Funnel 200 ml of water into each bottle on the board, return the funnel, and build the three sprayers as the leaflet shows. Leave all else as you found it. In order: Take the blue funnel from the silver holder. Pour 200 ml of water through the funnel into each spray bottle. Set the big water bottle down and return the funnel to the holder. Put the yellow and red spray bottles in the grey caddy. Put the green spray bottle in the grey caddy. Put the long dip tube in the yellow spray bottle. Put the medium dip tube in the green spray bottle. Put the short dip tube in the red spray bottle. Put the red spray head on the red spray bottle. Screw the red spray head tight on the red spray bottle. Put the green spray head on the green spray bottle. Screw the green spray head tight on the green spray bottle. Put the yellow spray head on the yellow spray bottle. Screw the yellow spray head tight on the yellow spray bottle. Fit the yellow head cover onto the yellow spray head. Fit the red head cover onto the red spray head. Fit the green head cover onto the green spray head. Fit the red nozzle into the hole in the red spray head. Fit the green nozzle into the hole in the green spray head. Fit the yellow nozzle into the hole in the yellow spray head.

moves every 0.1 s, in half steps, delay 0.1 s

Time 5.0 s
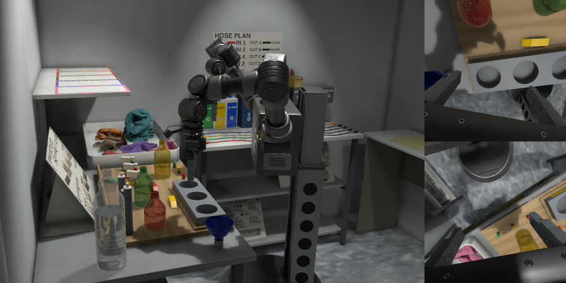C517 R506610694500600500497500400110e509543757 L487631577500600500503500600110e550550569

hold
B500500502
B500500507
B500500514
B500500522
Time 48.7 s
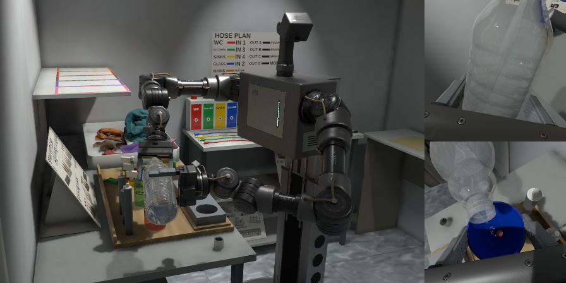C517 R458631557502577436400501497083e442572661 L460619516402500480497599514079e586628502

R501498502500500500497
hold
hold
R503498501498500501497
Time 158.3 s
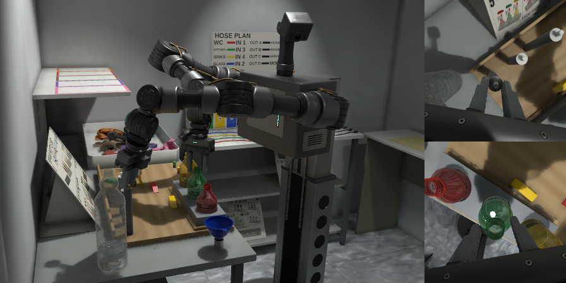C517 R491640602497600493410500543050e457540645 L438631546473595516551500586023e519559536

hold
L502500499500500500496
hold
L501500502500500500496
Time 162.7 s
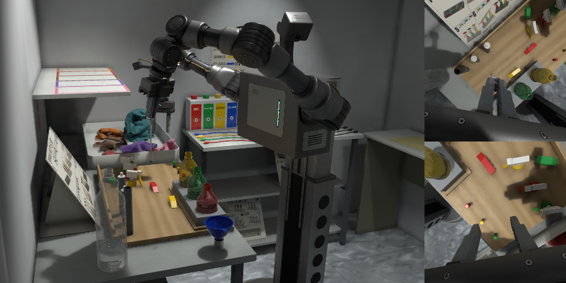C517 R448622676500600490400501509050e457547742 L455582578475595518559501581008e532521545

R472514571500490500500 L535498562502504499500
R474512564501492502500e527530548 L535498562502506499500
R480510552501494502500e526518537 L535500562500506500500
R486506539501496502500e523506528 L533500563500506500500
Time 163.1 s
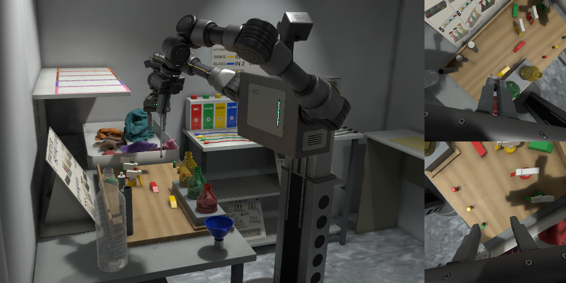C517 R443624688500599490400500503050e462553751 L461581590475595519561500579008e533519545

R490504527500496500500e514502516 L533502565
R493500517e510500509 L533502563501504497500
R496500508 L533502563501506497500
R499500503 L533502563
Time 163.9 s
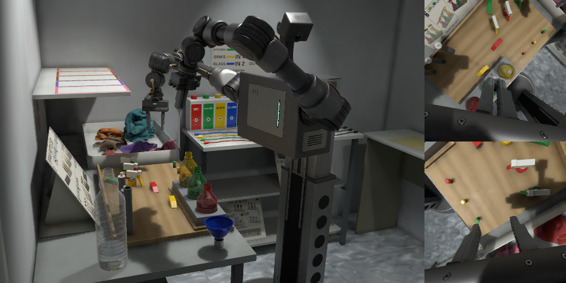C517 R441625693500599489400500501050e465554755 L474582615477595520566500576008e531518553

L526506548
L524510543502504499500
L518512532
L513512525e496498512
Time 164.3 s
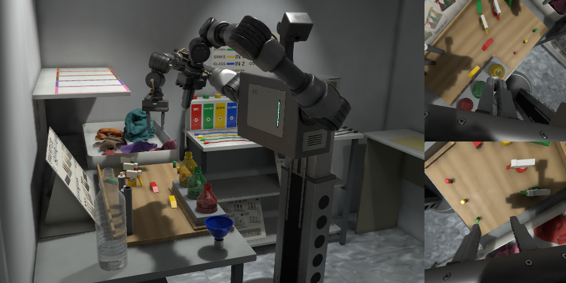C517 R441625693500599489400500501050e465554755 L479584625477595521567500574008e529518558

L509512520
L507510514
L506506511
L502502506
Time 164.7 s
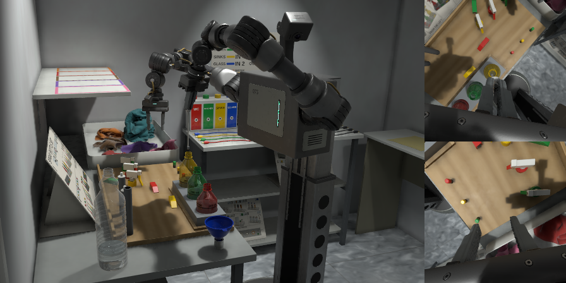C517 R441625693500599489400500501050e465554755 L481586629478595521568500574008e528518560

L501502502
hold
hold
hold
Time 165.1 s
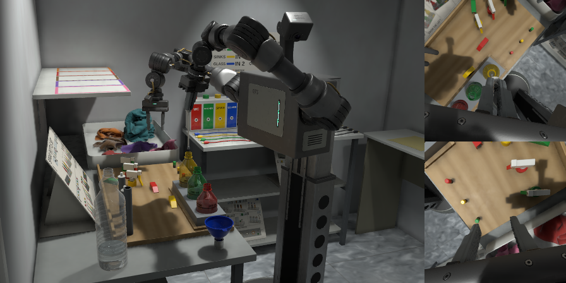C517 R441625693500599489400500501050e465554755 L481586629478595521568500574008e528518561

L500502500
L500508500
L502516499
L502522499
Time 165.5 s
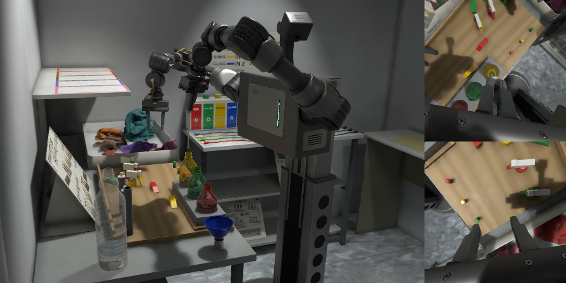C517 R441625693500599489400500501050e465554755 L481587629477595521568500574008e528518561

L502528499
L500534500
L500544500
L501550497
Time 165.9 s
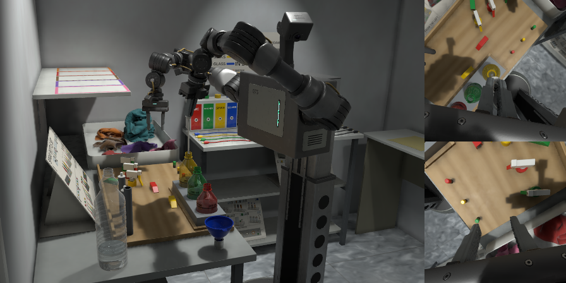C517 R441625693500599489400500501050e465554755 L481594630478595521568499574008e525522560

L501558497
L500560500
L500564500
L500566500
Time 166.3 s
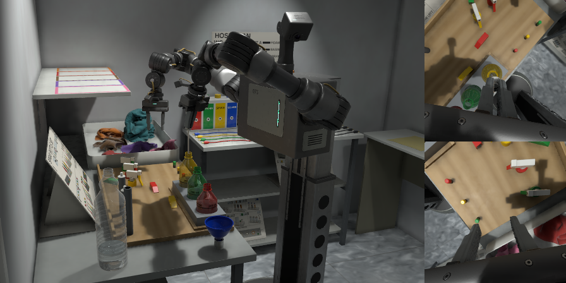C517 R441625693500599489400500501050e465554755 L481606629478595521568500574008e521529559

L500564500e483534500
L500562500
L501550502
L501540502
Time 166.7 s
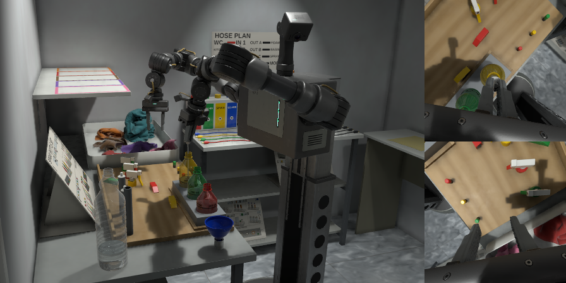C517 R441625693500599489400500501050e465554755 L481620630478595521568499574008e516538559

L502530499
L501524497
L501516497
L499510498
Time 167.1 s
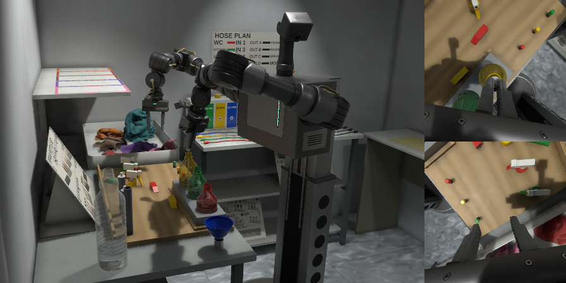C517 R441625693500599489400500501050e465554755 L481625629478595521568499574008e515541559

hold
hold
hold
hold
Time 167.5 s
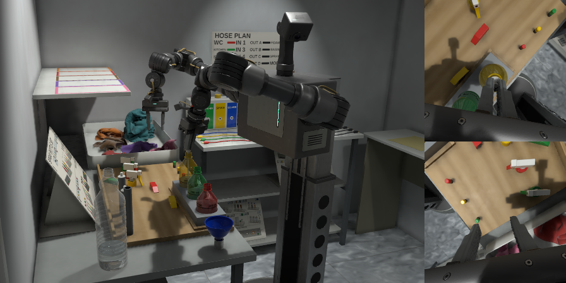C517 R441625693500599489400500501050e465554755 L481625629478595521568500574008e515542559

L500502500
L500504500
L502506499
L502506499
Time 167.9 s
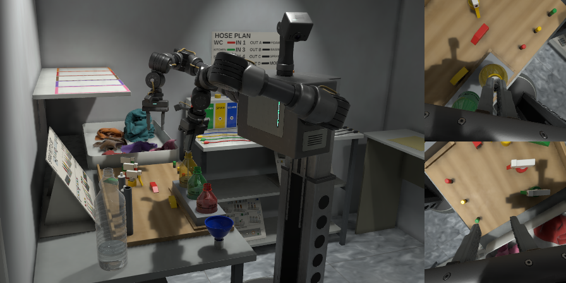C517 R441625693500599489400500501050e465554755 L481626629478595521568500574008e515543559

L500506500
L498506501
L500506500
L500508500
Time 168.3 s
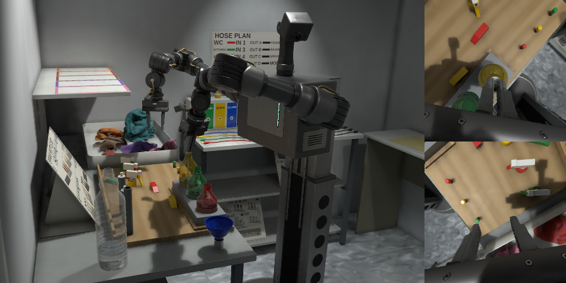C517 R441625693500599489400500501050e465554755 L480627630478595521568499574008e514543559

L502508499
L502508499
L501506497
L501508497
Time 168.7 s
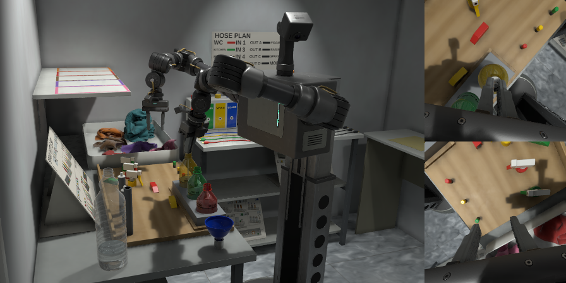C517 R441625693500599489400500501050e465554755 L481628630477595521568500574008e514544559

L502512499500500500500
L502514499
L500500500
hold
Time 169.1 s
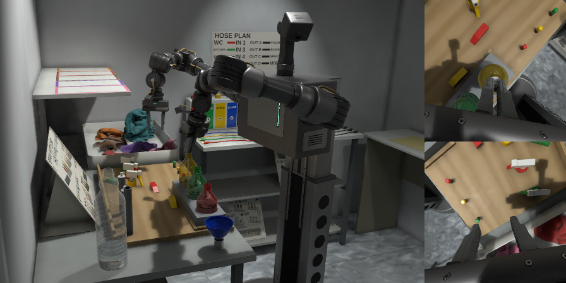C517 R441625693500599489400500501050e465554755 L481628630476595522568500574008e514545559

hold
hold
hold
hold
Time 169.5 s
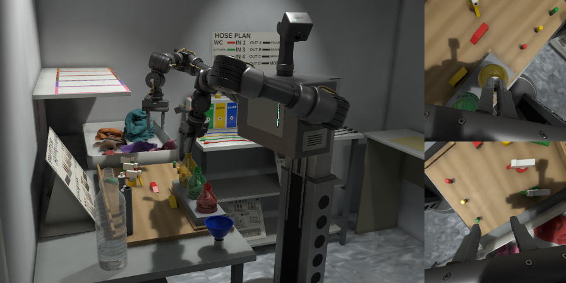C517 R441625693500599489400500501050e465554755 L481628630477595521568500574008e514545559

L502502499
L502504499
L502506499
L501510497
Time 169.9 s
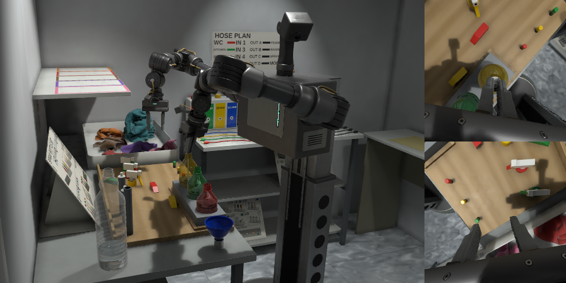C517 R441625693500599489400500501050e465554755 L481628630477595521568500574008e514545559

L501512497
L501514497
hold
hold
